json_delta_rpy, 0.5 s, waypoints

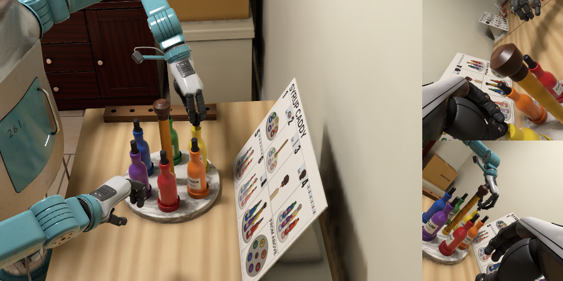R 422 -148 193, 16 38 -91, 38 83 41, 30, tips 15 24 124, 24 69 125, 6 69 125. L 471 177 194, 12 -4 -99, -67 74 -11, 3, tips 15 -38 124, 23 -53 125, 7 -59 125. Base. Camera 789 -874 1026, -20 74 -64, 97 23 -4

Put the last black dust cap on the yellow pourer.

{"right": {"position": {"x": 0.2, "y": 0.2, "z": -0.1}, "thumb": {"thumb_x": 0.2, "thumb_y": -0.1, "thumb_z": 0.0}, "index": {"index_x": 0.0, "index_y": -0.5, "index_z": 0.2}, "middle": {"middle_x": 0.0, "middle_y": -0.6, "middle_z": 0.1}}, "left": {"position": {"x": 0.3, "y": 0.2, "z": -13.9}, "grip": 0.00, "thumb": {"thumb_x": -1.3, "thumb_y": -9.4, "thumb_z": -3.1}, "index": {"index_x": 0.0, "index_y": 1.0, "index_z": 0.0}, "middle": {"middle_x": -1.0, "middle_y": 9.0, "middle_z": -4.0}}, "base": {"forward": 0.1, "left": 0.0, "turn_left": 0.0}}
